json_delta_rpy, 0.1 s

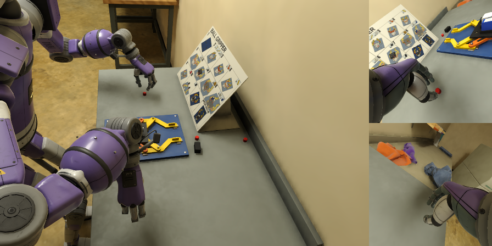R 341 -361 929, 0 0 -100, 2 -100 0, 28, tips 15 25 124, 24 68 125, 6 69 125, -10 40 66. L 413 236 891, 0 -1 -100, -87 49 0, 27, tips 15 -26 125, 23 -68 126, 6 -68 125, -10 -40 66. Base. Camera 343 -684 1575, 21 68 -70, 97 -20 10

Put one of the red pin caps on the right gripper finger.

{"left": {"position": {"x": 0.5, "y": -1.0, "z": -8.0}}}
